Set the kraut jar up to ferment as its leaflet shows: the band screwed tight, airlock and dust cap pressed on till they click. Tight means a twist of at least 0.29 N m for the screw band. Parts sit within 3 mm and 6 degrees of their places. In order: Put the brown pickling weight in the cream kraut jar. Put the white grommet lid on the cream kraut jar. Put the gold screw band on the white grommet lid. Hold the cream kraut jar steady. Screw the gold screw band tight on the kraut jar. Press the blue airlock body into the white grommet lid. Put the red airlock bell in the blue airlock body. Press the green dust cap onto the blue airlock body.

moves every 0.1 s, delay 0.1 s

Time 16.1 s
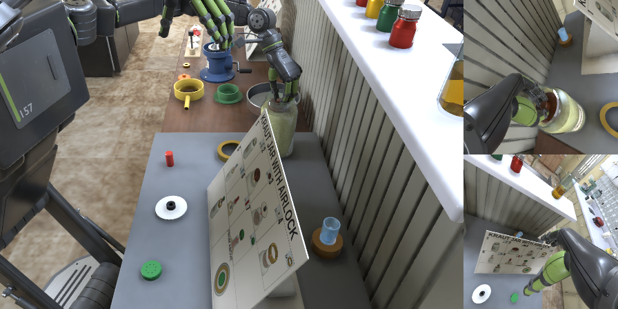C540 R488558400500600500595500469096t515488623i521606624m504606625r487607622l472604602e436528338 L539635477500600500433500574010t514468624i523441626m506444625r490457556l478458551e457581529

hold
hold
hold
Lt500486496i499509497m500504498
Lt500497499i500502499m500501499
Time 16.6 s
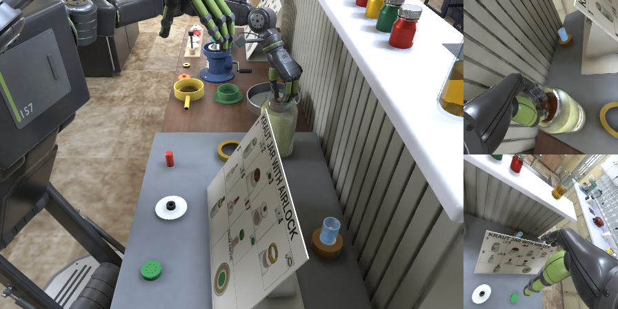C540 R488558400499600500595501469096t515488623i521606624m504606625r487607622l472604602e436528338 L539635477500600500433500574010t514468624i523441626m506444625r490457556l478458551e457581529

Lt500502500i500498500m500498500
Lt500503500i499496500m500496500
Lt500505500i500493500m500491500r500500501l500500501
Li500494500m500488501r500501502
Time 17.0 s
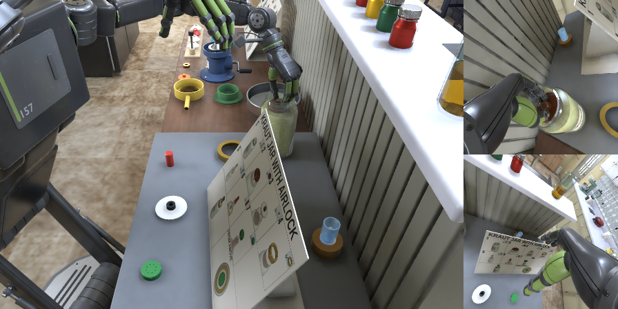C540 R488558400500600500595500469096t515488623i521606624m504606625r487607622l472604602e436528338 L539634477500600500433500574016t514472624i523438626m506444624r490457556l478458551e457581529

Lt501501500i500497500m501487501r500502506l501502505
Lt501498500m501487502r500501504l501501503
L500499497m501488502l501502504
L500497497m501489503r500500502l501502503
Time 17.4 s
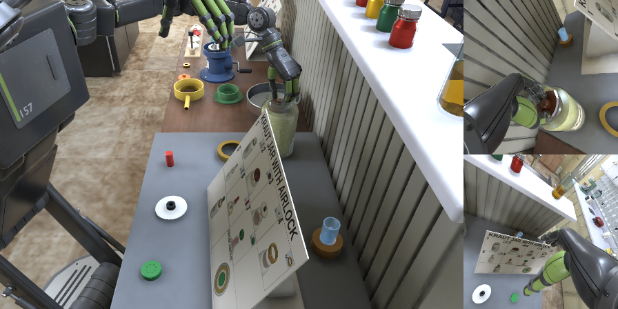C540 R488558401500600500595500469096t515488623i521606624m504606625r487607622l472604602e436528338 L539634477500600500433500574022t515473624i524434626m506437623r490459561l479460555e457581529

L500494497m501489503
L499491497r500500502l500500502
L499488497t500502500i500498500m500488502r500500502
L500484498r500500502
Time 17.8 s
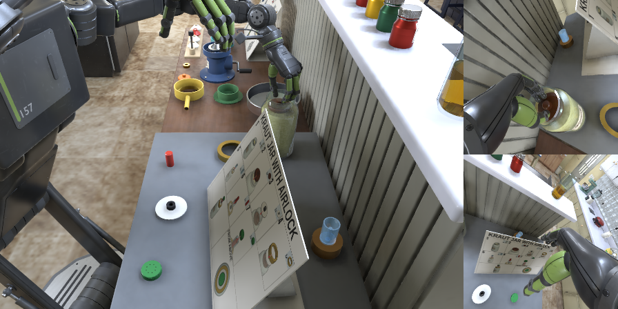C540 R488558400499600500595501469096t515488623i521606624m504606625r487607622l472604602e436528338 L539632477500600500433501574025t515472624i524434626m507431625r490459564l479462558e457580529

L499483499t500506500i500494500m500492500l500499501
L498483499m500499499r500501501
L498486500m500504499
L498492500m500505499
